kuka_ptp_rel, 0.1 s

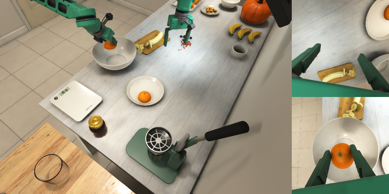R joints 5 -57 19 119 64 -101 113, 161 -118 967, 2 55 -84, 100 -3 0, 50. L joints -23 20 -2 77 147 115 -67, 477 9 973, -1 -10 -100, -79 -61 7, 104. Torso joints 526. Base. Camera 627 -767 1564, -21 54 -82, 92 39 2

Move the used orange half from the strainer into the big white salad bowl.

R: PTP_REL {A1 -1.93, A2 1.18, A3 -0.73, A4 -1.84, A5 -1.00, A6 2.91, A7 -0.44}
R: GRIP(39.9)
